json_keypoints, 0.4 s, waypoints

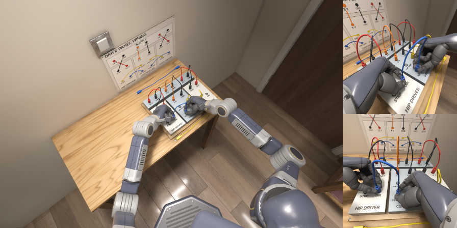R 585 -171 61, 2 56 -83, 100 -1 2, 0, tips 16 39 123, 16 58 126, 6 45 63, -10 42 56, -22 41 51. L 582 -95 62, -8 -54 -84, -96 26 -7, 0, tips 18 -37 124, 16 -57 126, 6 -45 63, -10 -43 56, -22 -42 51. Base. Camera 156 30 957, 44 -12 -89, -33 -94 -3
{"right": {"points": [582.9, -238.2, 160.6, 575.5, -170.9, 61.0, 595.5, -171.1, 61.4], "thumb": [16.0, 38.7, 123.1], "index": [16.4, 58.3, 125.8], "middle": [6.4, 45.1, 62.6], "ring": [-9.9, 42.5, 56.2], "little": [-22.0, 41.3, 51.1]}, "left": {"points": [592.3, -30.0, 162.0, 572.6, -92.4, 61.0, 591.8, -97.7, 62.5], "thumb": [18.5, -37.4, 123.6], "index": [15.9, -57.0, 125.7], "middle": [6.4, -44.8, 63.0], "ring": [-10.2, -43.4, 56.1], "little": [-22.4, -41.8, 50.9]}, "base": [0.0, 0.0, 0.000]}

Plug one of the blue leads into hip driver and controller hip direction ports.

{"right": {"points": [583.7, -237.4, 155.2, 574.4, -171.1, 55.2, 594.4, -171.3, 55.2], "thumb": [20.9, 77.4, 100.2], "index": [25.5, 15.3, 98.4], "middle": [6.4, 45.1, 62.5], "ring": [-10.2, 42.9, 56.7], "little": [-21.9, 42.0, 51.8]}, "left": {"points": [593.1, -31.3, 156.8, 571.3, -92.0, 55.1, 590.6, -97.3, 56.2], "thumb": [20.9, -75.9, 101.5], "index": [25.0, -16.4, 99.5], "middle": [6.2, -44.9, 63.2], "ring": [-10.7, -43.2, 56.2], "little": [-20.9, -40.4, 52.4]}, "base": [-0.1, 0.3, -0.001]}
